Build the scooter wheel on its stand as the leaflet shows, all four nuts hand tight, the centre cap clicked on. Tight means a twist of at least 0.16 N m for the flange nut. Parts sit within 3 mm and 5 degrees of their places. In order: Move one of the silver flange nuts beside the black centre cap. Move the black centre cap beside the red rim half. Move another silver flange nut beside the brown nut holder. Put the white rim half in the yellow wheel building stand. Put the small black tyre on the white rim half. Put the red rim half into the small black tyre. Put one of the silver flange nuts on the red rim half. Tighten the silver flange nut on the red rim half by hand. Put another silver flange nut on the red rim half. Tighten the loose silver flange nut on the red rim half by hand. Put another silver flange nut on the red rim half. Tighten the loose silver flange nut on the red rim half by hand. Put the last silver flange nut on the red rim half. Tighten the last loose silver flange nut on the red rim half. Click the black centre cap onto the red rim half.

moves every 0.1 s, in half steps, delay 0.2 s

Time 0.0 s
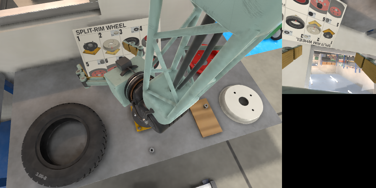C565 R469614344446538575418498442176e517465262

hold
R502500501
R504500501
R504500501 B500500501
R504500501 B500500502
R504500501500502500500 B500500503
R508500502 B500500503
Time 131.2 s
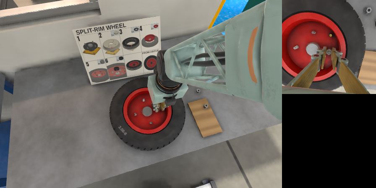C565 R526671314500600500599500516018e535496239

R502500501500580500500
R502500501500580500500
R502500501500578500500
R502500501500578500500
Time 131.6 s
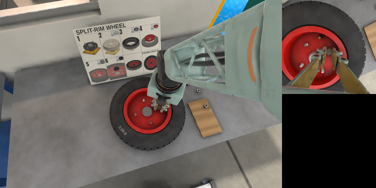C565 R526671314500600500590500456018e535496239

R502500501500580500500
R502500499500580500500
R502500499500580500500
R502500499500580500500
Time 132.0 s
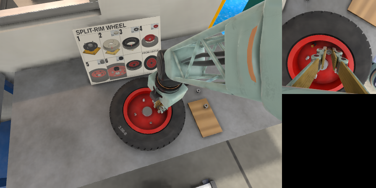C565 R526671314500600500549500413018e535496239

R502500499500580500500
R502500499500580500500
R502500499500580500500
R502500499500578500500
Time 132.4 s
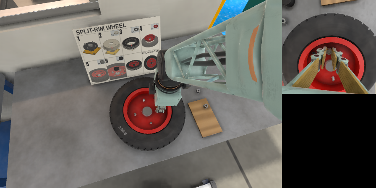C565 R526671314500600500489500401018e535496239

R502500499498578499500
R502500499498580499500
R502500499500580500500
R502500499501580498500
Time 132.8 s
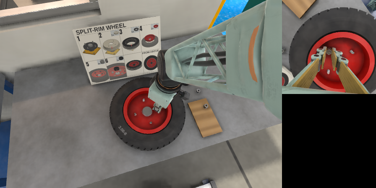C565 R526671315500600500435500424018e535496239

R501500498500556500500
hold
R500500500500504500500
hold
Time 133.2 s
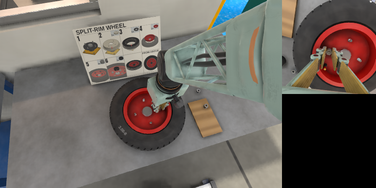C565 R526671314500600500407500463021e535495239

hold
R500500500500500500515
R500500500500500500507
hold
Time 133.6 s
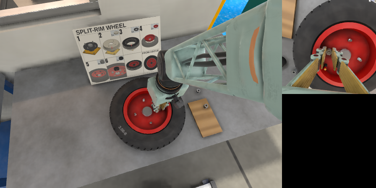C565 R526671314500600500407500463021e535495239

hold
hold
hold
R500476500500486500500
R501450502500468500508
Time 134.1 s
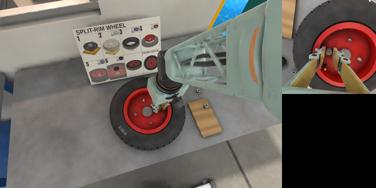C565 R526671314500600500407500463028e535495239

R504444507500448500500
R509460519498434499500
R515476533498428499500
R521488550500426500500
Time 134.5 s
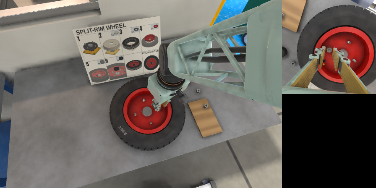C565 R526662315500600501418500443029e536492234

R525500557500428500500
R529502560500428500500
R527502560501428498500
R525500557502428499500
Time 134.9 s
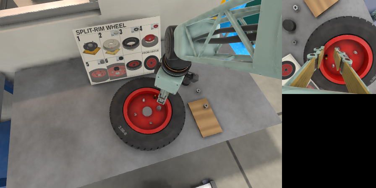C565 R531659324500600500460500408036e539495238

R525500557502428499500
R525504557502428499500
R525510559502428501500
R529518560502428501500
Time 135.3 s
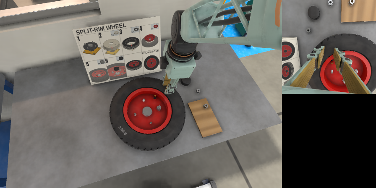C565 R537659337500600499515499401036e541500246

R525524557502428499500
R521528550504428499500
R519528543504428499500
R520530539504428499500
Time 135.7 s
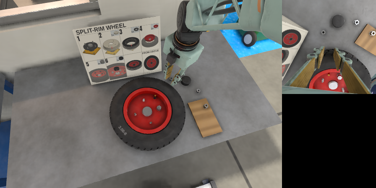C565 R542662350500600498565499424036e544507257

R516532538502432499500
R517534536502440501500
R513534535502456501500
R513528527504476499500
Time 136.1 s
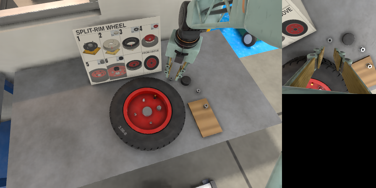C565 R547669359500600499595500470036e546514265

R506516516504490499500
R503504503
hold
hold
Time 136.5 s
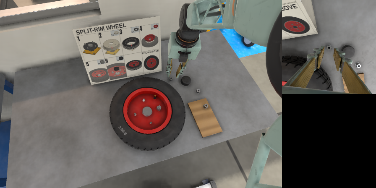C565 R549675365500600499600500492036e548519271

R499524502500496500500
R499546504500492500500
R499552504500494500500
R498536499
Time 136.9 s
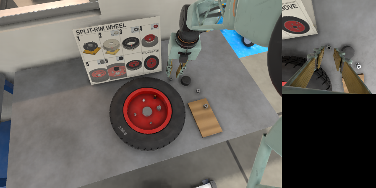C565 R549676365500600500600500493036e548520271

R500528500
R500524500
R500510500
hold
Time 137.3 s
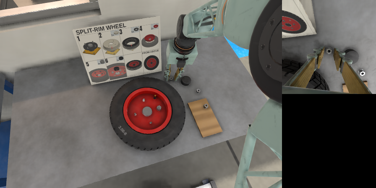C565 R549686365500600499600500496036e548524276

hold
R500500500500500500474
hold
hold
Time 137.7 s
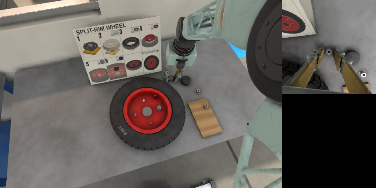C565 R549687365500600500600500496036e548525276

hold
hold
hold
hold
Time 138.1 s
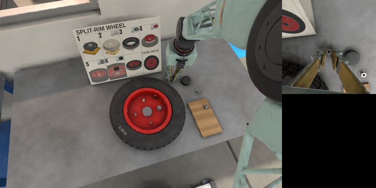C565 R549687365500600500600500496018e548525276

hold
R499472498500498500500
R495442495500490500500
R491418487500466500500
R488420482500440500500
R485422479498426499500
R484430477498424499500
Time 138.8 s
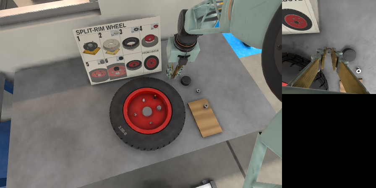C565 R548676364500600501600500508018e547519270

R477444473496424499500
R472454465496422499500
R465468461498422499500
R461478454498424501500
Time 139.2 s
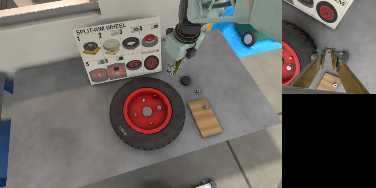C565 R544661358500600501579499561018e545510260

R453488447498424501500
R449494444498422501500
R447498443498424499500
R448502442498424499500
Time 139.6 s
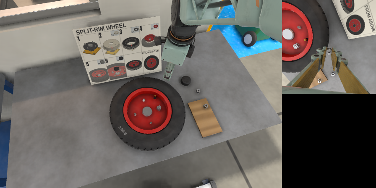C565 R536656349500600501531499595018e540503251

R446500441498424501500
R446500441498424501500
R446500441496424501500
R449502440496424501500
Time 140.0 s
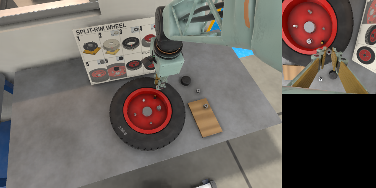C565 R524656336501600501472499596018e535498243

R448500442497422503500
R446500441497422503500
R446502441498424501500
R448502442498424501500
